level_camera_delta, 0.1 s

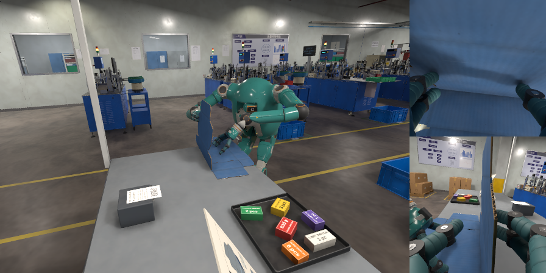R -28 328 1270, 21 0 -98, -96 -17 -21, 37, tips 0 -28 145, 12 26 146, -12 26 146. L 65 482 1174, -71 70 -11, 22 7 -97, 100, tips 0 59 146, 12 -58 147, -12 -57 147. Base. Camera 1304, -1 33 94, 100 3 0

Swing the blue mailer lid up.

R492500497501500495514t500494500i500509499m500507500 L500509500500500499485t500496500i500507501m500500500 B500500500
